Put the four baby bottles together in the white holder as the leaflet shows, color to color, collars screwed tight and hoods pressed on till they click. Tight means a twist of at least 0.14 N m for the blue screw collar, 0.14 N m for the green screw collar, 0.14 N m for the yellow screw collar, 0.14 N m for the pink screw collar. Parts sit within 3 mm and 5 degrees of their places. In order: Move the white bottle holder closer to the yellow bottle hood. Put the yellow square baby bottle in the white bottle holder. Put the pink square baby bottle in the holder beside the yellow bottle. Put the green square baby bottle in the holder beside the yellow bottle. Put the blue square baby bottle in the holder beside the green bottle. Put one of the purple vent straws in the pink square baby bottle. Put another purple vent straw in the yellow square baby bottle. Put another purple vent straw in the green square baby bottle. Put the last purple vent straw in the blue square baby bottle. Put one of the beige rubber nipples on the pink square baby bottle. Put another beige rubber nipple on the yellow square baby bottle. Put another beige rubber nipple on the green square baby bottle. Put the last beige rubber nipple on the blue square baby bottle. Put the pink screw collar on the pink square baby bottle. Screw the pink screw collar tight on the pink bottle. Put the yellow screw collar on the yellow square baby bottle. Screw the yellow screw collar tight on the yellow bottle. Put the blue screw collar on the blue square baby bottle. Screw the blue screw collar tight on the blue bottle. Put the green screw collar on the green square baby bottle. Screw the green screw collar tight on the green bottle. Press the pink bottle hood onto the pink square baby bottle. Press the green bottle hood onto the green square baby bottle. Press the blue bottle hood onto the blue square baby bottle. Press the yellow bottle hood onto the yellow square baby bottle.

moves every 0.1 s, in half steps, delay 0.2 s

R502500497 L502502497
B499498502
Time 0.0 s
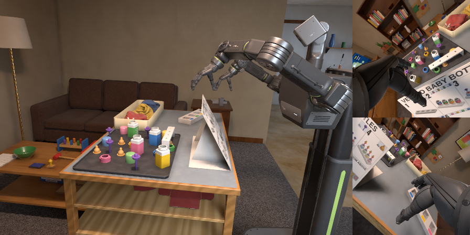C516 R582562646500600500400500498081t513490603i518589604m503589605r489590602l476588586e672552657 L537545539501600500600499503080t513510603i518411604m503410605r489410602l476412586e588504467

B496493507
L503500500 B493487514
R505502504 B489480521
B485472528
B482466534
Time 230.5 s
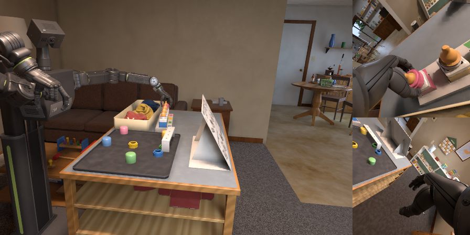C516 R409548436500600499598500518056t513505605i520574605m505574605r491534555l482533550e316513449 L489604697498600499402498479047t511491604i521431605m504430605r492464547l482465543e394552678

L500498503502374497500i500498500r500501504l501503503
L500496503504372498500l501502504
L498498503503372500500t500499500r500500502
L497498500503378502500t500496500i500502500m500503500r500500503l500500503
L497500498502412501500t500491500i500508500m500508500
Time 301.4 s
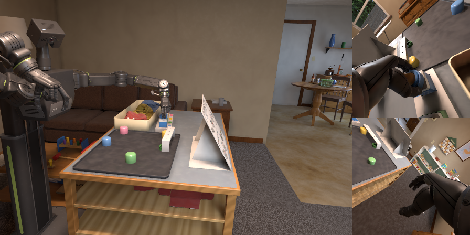C516 R410548436500600499598500518056t513505605i520574605m505574605r491534555l482533550e316513449 L487605627500600501485499599043t514490605i520435605m505434605r492466549l482467544e413554661

L496500502500388500500t500502500i500498500m500497500
L496500502498378499500t500506500i500494500m500493500r500500501l500500501e446450554
L497500500497376498500t500505500i500493500m500493500r500500503l500501503
L497500498497378498500t499503500i500495500m500496500r500500504e474450518
L497498498497378498500l501500503
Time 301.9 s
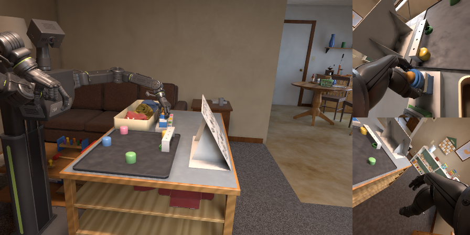C516 R409548436500600499598500518056t513505605i520574605m505574605r491534555l482533550e316513449 L487605628498600502430497571053t513495605i520429605m505428605r492466551l482467546e405549669

L498498499498376496500t500499500
L501498498501374496500t500499500r500500502
L503498500501374496500l500500501
L502498501502374497500r500500501
L499498502502382497500t500497500i500503500m500503500e554482430
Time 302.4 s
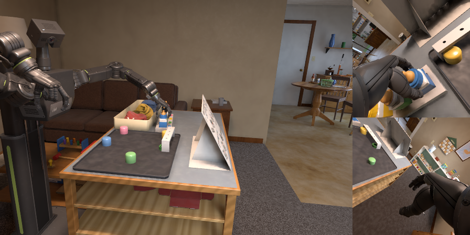C516 R409548436500600499598500518056t513505605i520574605m505574605r491534555l482533550e316513449 L486605628497600499400497491057t513496605i520426605m505426605r492466555l482467549e404541669

L499498502504416498500t500492500i500509500m500509500
L499498502504454498500t500489500i500512500m500512500
L497500500503482500500t500489500i500507500m500507500
Lt500494499i499501499m500501499r500500499
Lt501484498i499504499m500505498r500500498l500500498
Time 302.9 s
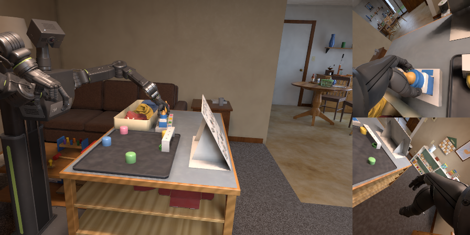C516 R409548436500600499598500518056t513505605i520574605m505574605r491534555l482533550e316513449 L487605628500600499425499434044t512490605i520434606m505434606r492466556l482467550e412538659

Lt502476495i498510499m500511497r500500497
Ll501500498
Lt502475494i499515497m500515496r500500498l501499498
Lr500500498
Lm500515496r500500498l500500498
Li498513498m500514497r500500498l500500498
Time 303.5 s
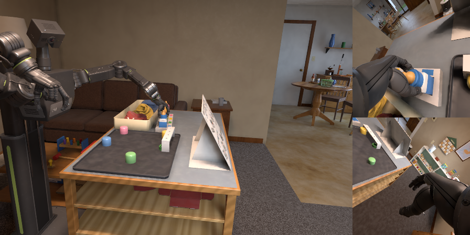C516 R409548436500600499598500518056t513505605i520574605m505574605r491534555l482533550e316513449 L487605628500600499426499433041t512487604i520433605m505433605r492466552l483467547e413538658

Lt502481497i499509499m500510498r500500498
L499500502500526500500r500500498l500500498
L499502502500568500500r500499498l500499498
L499502502500606500500
L496502502498628499500t501480496i498510499
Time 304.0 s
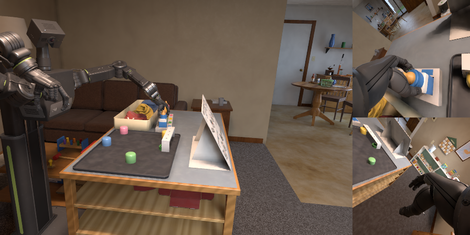C516 R409548436500600499598500518056t513505605i520574605m505574605r491534555l482533550e316513449 L487605627499600500421499439042t513488605i521434605m505434605r492466549l482466544e412538659

L496502502498634499500t502477495i498512498m500512497r500499499
L499502502498632499500t502475494i498513498m500513497
L499502502497618498500t502474493i499514497m500514496
L502500501497592498500t502474494r499499499l500499500
L502500501497570498500i499514498
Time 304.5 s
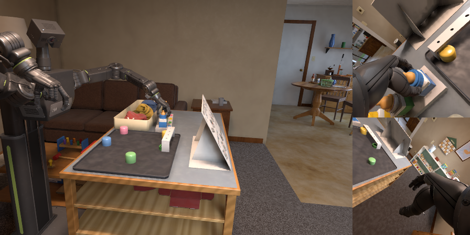C516 R409548436500600499598500518056t513505605i520574605m505574605r491534555l482533550e316513449 L487605627498600501405497530041t513488604i520434605m505434605r492465547l482465543e402544671

L499500502497556498500
L497502500498552499500t501476494i498511498m500512497
L497502500498552499500t499481497i499509499m500509498
L498502499498552499500t498478495i499511498m500510497
L498502499498552499500t498476495i499512498m500511497
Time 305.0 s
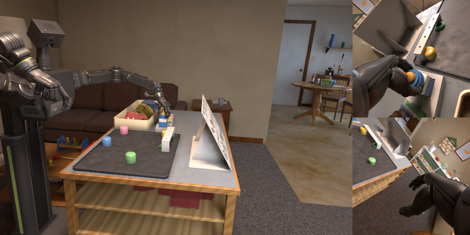C516 R409548436500600499598500518056t513505605i520574605m505574605r491534555l482533550e316513449 L487605627499600501425499566041t515488605i520434605m505434605r491464547l482464543e403548671

L498502499498550499500t498473494i499513498m500513497
L497502498500550500500e526510472
L497502498500546500500t497473494m501512497
L497502498500538500500
L496502499500528500500t496473494
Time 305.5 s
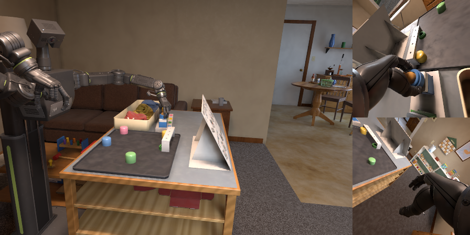C516 R409548436500600499598500518056t513505605i520574605m505574605r491534555l482533550e316513449 L487605628499600500452499588041t516489605i519434605m504435605r491464547l482464543e407552668

L497500500500498500500t493473493m501511497
hold
Lt490473493i500514497
hold
hold
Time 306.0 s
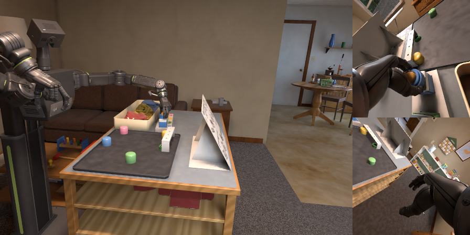C516 R409548436500600499598500518056t513505605i520574605m505574605r491534555l482533550e316513449 L487605628499600500459499591041t517488605i519434605m504436605r491464547l482464543e409553666

Lt495479495i500511498m501509497
Lt497492499i500504500m501503499
Lt500501500i500499500m500499500
Li500499500m500499500
Lt500501500i500498500m500498500
Lt499501500i500498500m500498500
Lt499504500i500495500m500495500r500500501l500500501
Lt498509500i500490500m501490500r500501503l500502502
Lt497507500i500493500l501503503
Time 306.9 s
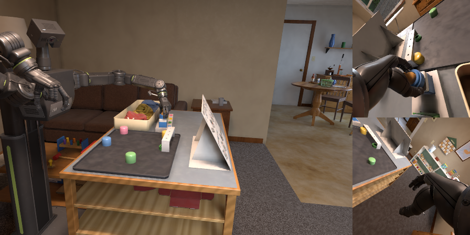C516 R409548436500600499598500518056t513505605i520574605m505574605r491534555l482533550e316513449 L487605627499600500459499591046t517491605i520432605m504433605r491464547l482464543e408553666

Lt497504500i500496500r500502505l500501503
Lr500500503l500500502
Lt499500500r500500503l500500501
L497500500l501500501
L497486500r500500502l501500501
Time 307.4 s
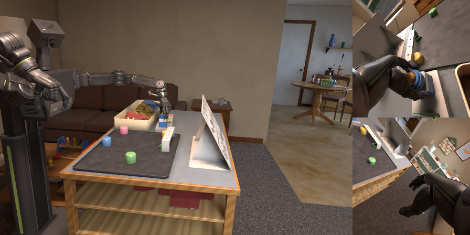C516 R409548436500600499598500518056t513505605i520574605m505574605r491534555l482533550e316513449 L487605627499600500459499591064t513499605i520423606m505423605r491465552l481467547e409553666

L498466499l500500501
L497442488t500499500l500500501
L494428475r500500501l500500501
L492434458502500494500l500500501
L489450449505500486500r500501501e495468504
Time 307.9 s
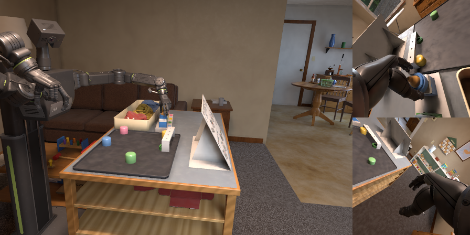C516 R409548436500600499598500518056t513505605i520574605m505574605r491534555l482533550e316513449 L487599626499600500459500591063t513499605i520423606m505423605r491466554l482467548e408551666

L488474440508502476500l501500501e488470509
L484490435513504467500e486474512
L482504428515504461500
L481512423516504457500
L481522417514506455500
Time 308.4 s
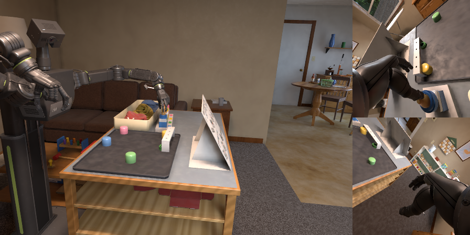C516 R409548436500600499598500518056t513505605i520574605m505574605r491534555l482533550e316513449 L485591614516598508460499592063t513498605i520423606m505423605r491466556l482467550e406545668

L479532413514506455500
L478540407516506457500
L479546403516506457500
L480552399516508457500
L481552397515508454500
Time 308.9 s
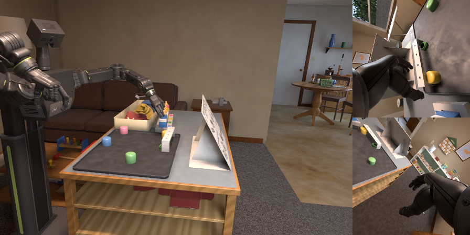C516 R409548436500600499598500518056t513505605i520574605m505574605r491534555l482533550e316513449 L483596598543589517462500593063t513498605i520423606m505423605r491466556l482467550e407543667

L481554397515506454500
L481552400514506453500
L483554401514506453500e543570427
L483556404515504454500
L483556417513504460500
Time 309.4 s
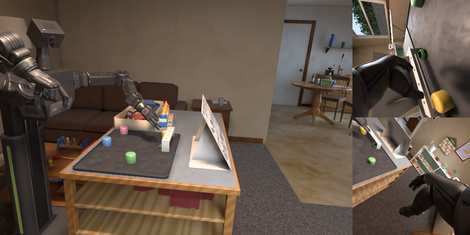C516 R409548436500600499598500518056t513505605i520574605m505574605r491534555l482533550e316513449 L480606577569568524467500594063t513498605i520423606m505423605r491466556l482467550e416553656

L487556432510502467500
L490548457506502479500
L495538481
L496526495
hold
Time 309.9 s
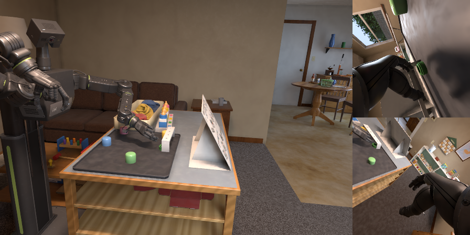C516 R409548436500600499598500518056t513505605i520574605m505574605r491534555l482533550e316513449 L478617561583548527470500595063t513498605i520423606m505423605r491466556l482467550e422568641

L499508502501500498500
hold
hold
hold
hold
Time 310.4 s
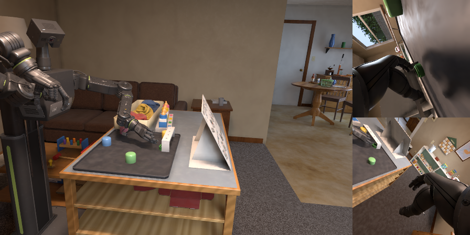C516 R409548436500600499598500518056t513505605i520574605m505574605r491534555l482533550e316513449 L478619561584547527470500595063t513498605i520423606m505423605r491466556l482467550e422570640

hold
L499500504
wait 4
Lt500501500i500498500m500503499
Lt500505500i498495500m499518494
Lt500509499i495491499m499532480
Lt500510498i494491498m500532466
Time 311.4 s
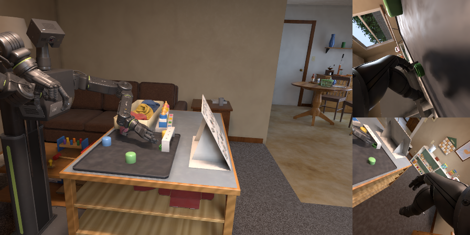C516 R409548436500600499598500518056t513505605i520574605m505574605r491534555l482533550e316513449 L478619561584547527470500595063t513499605i520422606m505425604r491466556l482467550e422570640

Lm502521467
Lt500504499m501508483
Lm500502494
Lm500500496
Lm500500496
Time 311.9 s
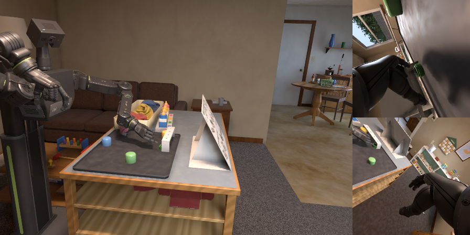C516 R409548436500600499598500518056t513505605i520574605m505574605r491534555l482533550e316513449 L478619561584547527470500595059t513510603i513412604m505463567r491466556l482467550e422570640

hold
hold
hold
L507510508t500496501i500503501
L517516513497500500500t500499501i500501501
L528522516
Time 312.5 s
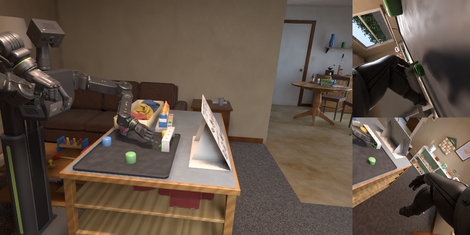C516 R409548436500600499598500518056t513505605i520574605m505574605r491534555l482533550e316513449 L478619561584547527470500595060t513510603i513412604m505463563r491466556l482467550e422570640

L532522514
L530520513e502500494
L527516511
L523514510
L517514511
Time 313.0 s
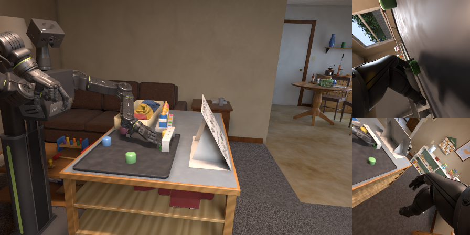C516 R409548436500600499598500518056t513505605i520574605m505574605r491534555l482533550e316513449 L484622564584548527469500595059t513509604i513412604m505463563r491466556l482467550e421571641

L498510509
L478508509
L461506508
L451506508
L445504508
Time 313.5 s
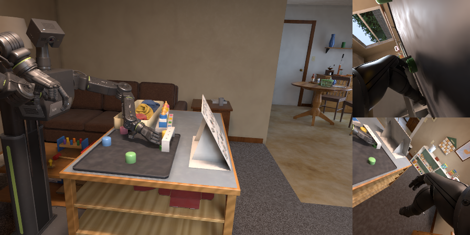C516 R409548436500600499598500518056t513505605i520574605m505574605r491534555l482533550e316513449 L486624565584548526470501595059t513509604i511411604m505463563r491466556l482467550e421572641

L444504507i504502501e494498518
L445502508i502501500e495496516
L447500510i500499500
L455500509
L465502506i499499500
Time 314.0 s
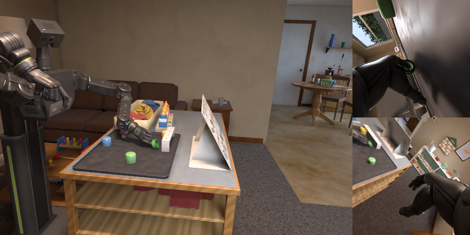C516 R409548436500600500598500518056t513505605i520574605m505574605r491534555l482533550e316513449 L475625566584548526470501595058t513509604i514414605m505463563r491466556l482467550e419573645

L478502506
L488504503
L493502502
hold
hold
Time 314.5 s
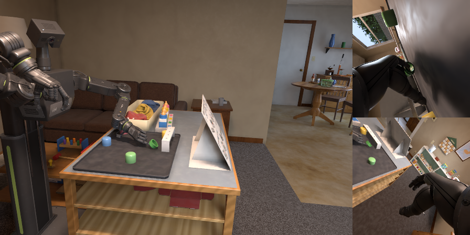C516 R409548436500600499598500518056t513505605i520574605m505574605r491534555l482533550e316513449 L469624567584548527470501595059t513509604i513412604m505463563r491466556l482467550e418574647

hold
L503502502
L506500505
L509500505
L511498506
L512496504
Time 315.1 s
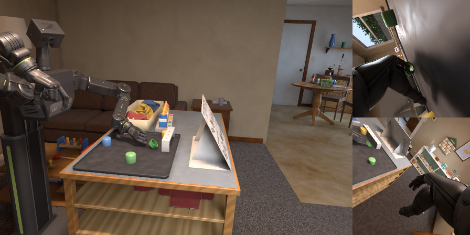C516 R409548436500600499598500518056t513505605i520574605m505574605r491534555l482533550e316513449 L469625567584548527470500595059t513509604i513412604m505463563r491466556l482467550e418573647

L512496504
L510494503
L510494503
L510494503
L510496503
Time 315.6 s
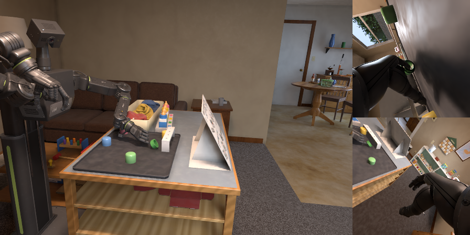C516 R409548436500600499598500518056t513505605i520574605m505574605r491534555l482533550e316513449 L472624568584548527470500595059t513509604i513412604m505463563r491466556l482467550e418572647

L509496502
L509496502
L509496502
L509498502
L507500500
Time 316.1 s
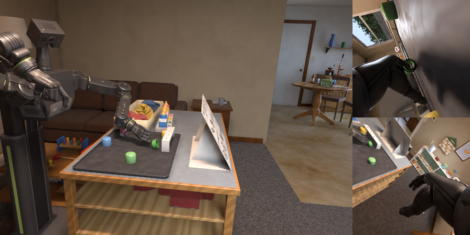C516 R409548436500600499598500518056t513505605i520574605m505574605r491534555l482533550e316513449 L474622568584548527470501595059t513509604i513412604m505463563r491466556l482467550e419572647

L504500501
hold
hold
hold
L490504503
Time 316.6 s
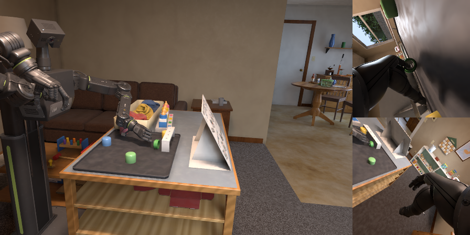C516 R409548436500600499598500518056t513505605i520574605m505574605r491534555l482533550e316513449 L475622568584548527470500595059t513509604i513412604m505463563r491466556l482467550e419571647

L482506504e499496504
L471504505e498496506
L465500506t500494501i500502501
L469496501500506500500t500492501i500508501
L476496494502514501500i500510501
L490498487500526503500t500495500i500505500
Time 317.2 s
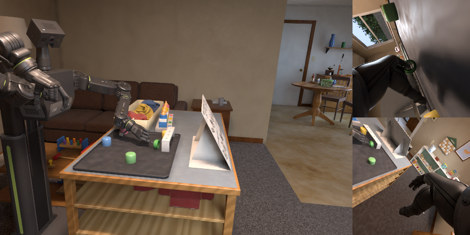C516 R409548436500600499598500518056t513505605i520574605m505574605r491534555l482533550e316513449 L472622568584548526470501595057t513508604i513412604m505463563r491466556l482467550e418571647

L500498480499536504500i500502500
L508498476498542506500t500488501i500511501m500500498r500500498l500500499
L511498473500544507500t499500500i500501500m500501500r501500500l500501500
L512500474500544507500r500500501
L514500473500544507500t500505499m500500501r500500501l500500501
